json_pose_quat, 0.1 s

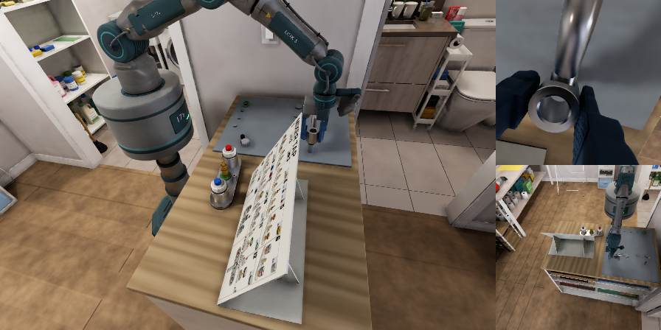R 731 -65 78, 0 0 -100, 100 -1 0, 39. Base. Camera 694 -761 615, -23 68 -70, 97 24 -8
{"arm": {"position": [0.731, -0.065, 0.078], "rotation": [0.002, 0.711, 0.704, 0.000], "gripper": 0.039}, "base": [0.000, 0.000, 0.000]}

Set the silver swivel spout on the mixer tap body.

{"arm": {"position": [0.730, -0.065, 0.082], "rotation": [0.000, 0.711, 0.704, 0.001], "gripper": 0.029}}
